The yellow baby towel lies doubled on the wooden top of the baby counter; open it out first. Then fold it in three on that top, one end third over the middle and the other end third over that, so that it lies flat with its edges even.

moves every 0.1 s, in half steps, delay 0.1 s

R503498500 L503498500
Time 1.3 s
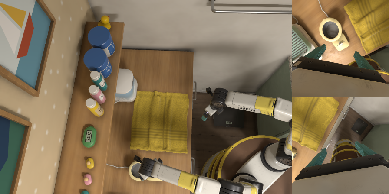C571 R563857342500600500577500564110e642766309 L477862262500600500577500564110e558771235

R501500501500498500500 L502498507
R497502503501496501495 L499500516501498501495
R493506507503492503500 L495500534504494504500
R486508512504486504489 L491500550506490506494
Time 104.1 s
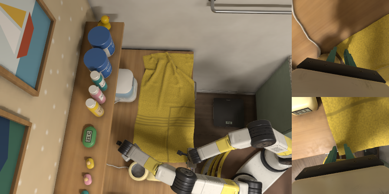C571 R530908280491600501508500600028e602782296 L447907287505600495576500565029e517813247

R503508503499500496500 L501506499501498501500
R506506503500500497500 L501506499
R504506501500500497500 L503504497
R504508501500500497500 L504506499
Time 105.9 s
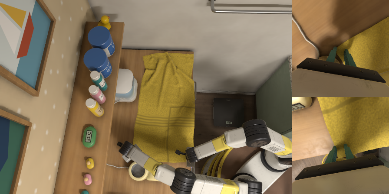C571 R531912281497600500507500600029e598786297 L447912286504600496575500566029e516814247

hold
hold
R501504499500500500494 L503502497499500499496
hold
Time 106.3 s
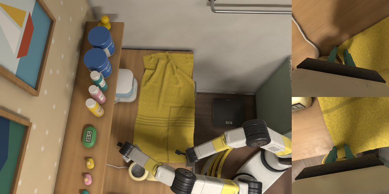C571 R531912281497600500507500600029e598786297 L447912286504600496575500566023e516814247

L503502497499500501500
R503502500
hold
L501504499
R504502499500500500495 L501504499500500500495
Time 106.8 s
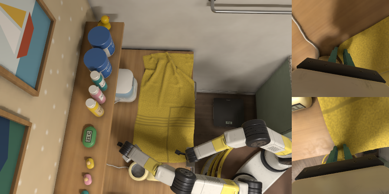C571 R530912281497600500507500600023e598786297 L447912286503600496575500566023e517814247

R504504499 L503502497
hold
hold
R504502499
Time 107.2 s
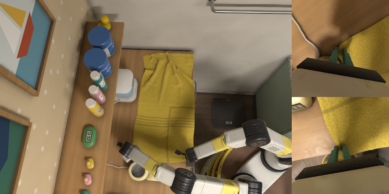C571 R530912281497600500507500600018e597786297 L447912286503600496575500566018e516814247

hold
R504504499501500501495 L503504497500500500495
hold
R503502497500500500500 L500502497
hold
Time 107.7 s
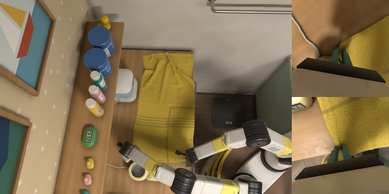C571 R530912281496600500507500600018e598786297 L447912286503600497576500566013e516814246

R503504500
L503504497
R504502499500500500497 L503502497497500500496
R504502499500500500497
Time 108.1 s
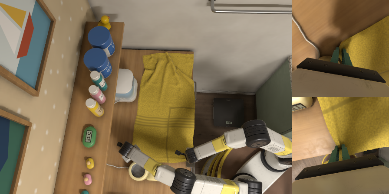C571 R530912281497600500507500600010e597786297 L446912286504600496576500566013e516815247

R504504499
L501504496
hold
L503502497
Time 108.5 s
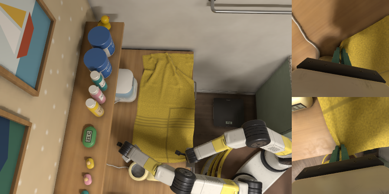C571 R530912280497600500507500600010e597786297 L446912286504600496576500565009e516815247

R504502499500500500497 L503502497500500500497
hold
R504504499500500500503 L500502497499498501504
hold
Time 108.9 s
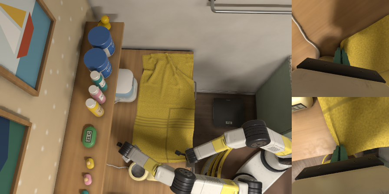C571 R530912280497600500507500600004e597786297 L446912286504600496575500566003e516815247

R504504499500500500495 L500504497500500500495
hold
R506502497 L503502497
hold
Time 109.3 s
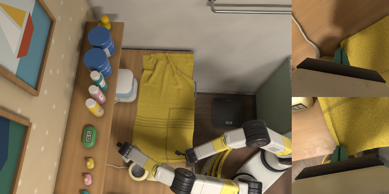C571 R530912280496600500507500600005e597786297 L446912286504600496575499566002e516815247

R504504499
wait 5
L503504497
hold
hold
R506498500 L501500499
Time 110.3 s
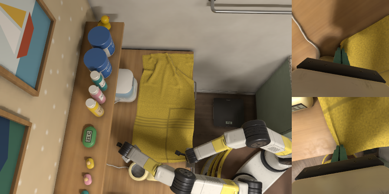C571 R530912280496600500507500600002e597786297 L446912286504600496575500566002e516815247

R506492503 L500494500499500501500
R503484506 L499484504500500503500
R500474506 L497474509
R497464506 L497464511501502504500
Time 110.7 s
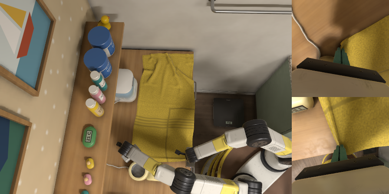C571 R530909281496600500507500600002e598785297 L446910286504600496575500566002e516815247

R496460507 L496458510501500504500
R495456509 L495454509503498503500
R493456507 L490456507504496504500
R490458504501498501500 L489456506504494504500
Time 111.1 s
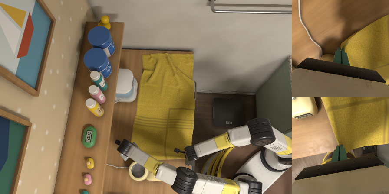C571 R528901283496600500507500600002e602783298 L444902289502600498575500566002e518812248

R487456504 L489454506504492504500
R487456504500500503500 L489454506504490504500
R489456506499500504500 L487454504503488506500
R490456504500500506500 L489454503503488506500
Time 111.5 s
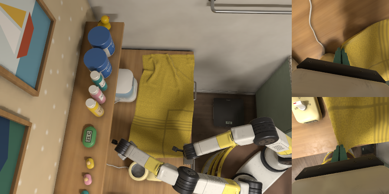C571 R525891284494600500507500600002e604781298 L441892290499600501570500571002e519810248

R493456502 L492454503504488504500
R494454500500500503500 L493454502504488504500
R493454502500500503500 L494454500503490506500
R494454503501500504500 L494454500504490507500
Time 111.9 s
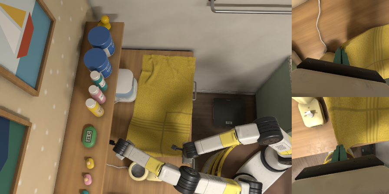C571 R522881284491600500507500600002e608778299 L439882291495600503563500577002e521807249

R496454501 L494454500504488507500
R496454499500500503500 L496452499504486507500
R496454496500500503500 L497452500504488507500
R496452496501500504500 L496450499506488508500
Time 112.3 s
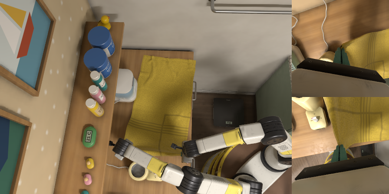C571 R520872285489599501507500600002e611776298 L437872291490599506556501583002e523803248

R496454496501500504500 L496452499506486508500
R499454499500500503500 L499452499504486507500
R500452500499500504500 L500454500504488507500
R501452499 L500454497504488510500
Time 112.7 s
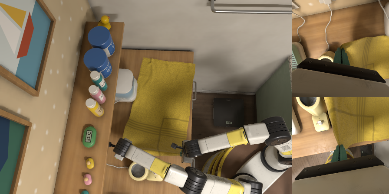C571 R519861284486599501507500600002e613774297 L436862291484598508548500588002e526799247

R501454499501500504500 L501452496504488510500
R501454496501500504500 L503452494504488510500
R501454496500500506500 L501454496504488510500
R501456496500500506500 L501452496504490510500e511486491
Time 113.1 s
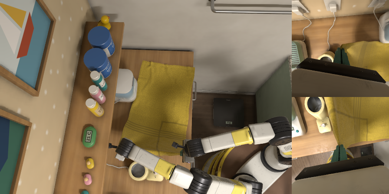C571 R518851283483598501507500600002e617773297 L435852290476597510540501592002e531793246

R501456496500500506500 L503452497504490510500
R501454496500500506500 L501452496504490510500
R503452494502500507500 L500452497503490511500
R503452494502500507500 L499452496503488511500
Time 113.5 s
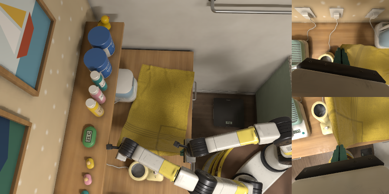C571 R518842283478598501507500600002e620771296 L435842289469594511533500595002e535788244

R503450494502500507500 L500452494503490511500
R503454497500500506500 L501452493503490511500
R503458497500500506500 L501456493503490511500
R504464496500500506500 L501462496502492510500
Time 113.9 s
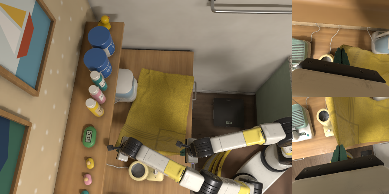C571 R518831282473596502507500600002e623769295 L435832288461591510525500597002e540784243

R504470496500500506500 L501470496503494508500
R503478497 L501480496502496507500
R503486497501500501500 L500488497
L500492500500498503500
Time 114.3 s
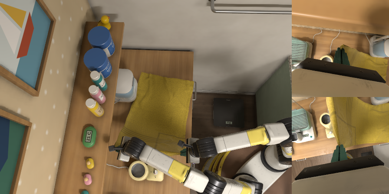C571 R517826281470595502507500600002e625768295 L435827287456589509522500598002e543781242

hold
hold
hold
hold
